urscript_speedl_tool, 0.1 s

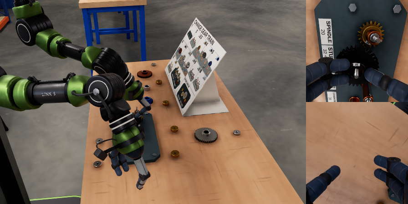R -69 568 550, 0 100 0, -67 0 74, 52, tips 0 -35 145, 12 34 147, -12 34 147. L -90 639 901, -1 100 -1, 100 1 7, 20, tips 0 19 129, 12 -18 131, -12 -18 130. Base. Camera 698, -1 53 85, 100 2 0

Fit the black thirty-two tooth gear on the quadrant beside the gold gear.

speedl(in_tool([0.000, 0.000, 0.000, 0.00, 0.00, 0.00]), a=5) # right
rq_move(148) # right
set_thumb([0.000, 0.000, 0.000]) # right
set_index([0.000, 0.000, 0.000]) # right
set_middle([0.000, 0.000, 0.000]) # right
speedl(in_tool([0.008, 0.005, 0.033, 0.00, 0.00, -0.09]), a=5) # left
rq_move(245) # left
set_thumb([0.000, 0.000, 0.000]) # left
set_index([0.000, 0.000, 0.000]) # left
set_middle([0.000, 0.000, 0.000]) # left
set_base([0.000, 0.000, 0.00])
